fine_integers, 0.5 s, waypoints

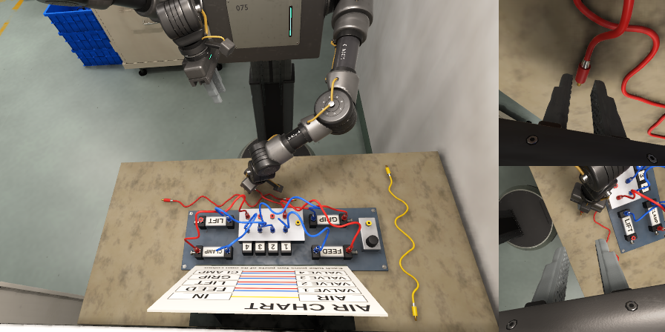R 419 -114 493, 11 21 -97, 99 -11 9, 30. L 461 -70 41, -21 -24 -95, 76 -65 0, 22. Base. Camera 948 52 1048, -49 -12 -87, -5 99 -11
41886,-11409,49340,-22601,-20403,-3430,3024,46147,-7005,4135,27028,12359,-4524,2189,0,0,0

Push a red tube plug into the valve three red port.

41885,-11393,49347,-22603,-20405,-3430,3024,45827,-7420,1818,27129,12486,-4177,2189,-7,1,0
